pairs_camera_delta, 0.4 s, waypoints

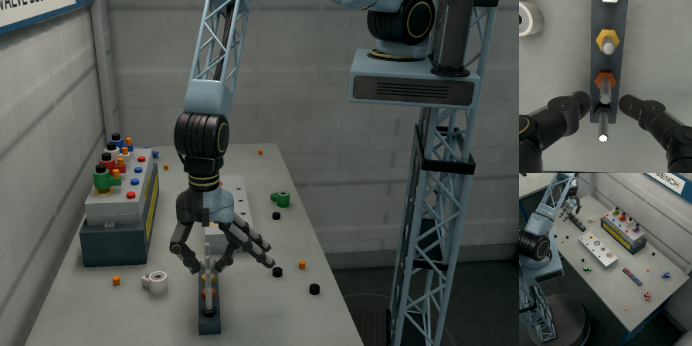R -108 186 1010, -1 92 39, 99 -4 11, 26, tips 0 -26 176, 30 125 157, 0 23 178, -30 125 157. Base. Camera 684, 1 -92 -39

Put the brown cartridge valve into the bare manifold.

position x=+0 y=+17 z=+7 grip=-8 thumb thumb_x=+0 thumb_y=+5 thumb_z=+0 index index_x=+0 index_y=-1 index_z=+0 middle middle_x=+0 middle_y=-4 middle_z=+0 ring ring_x=+0 ring_y=-1 ring_z=+0 | base forward=+0 left=+0 turn_left=+0.0
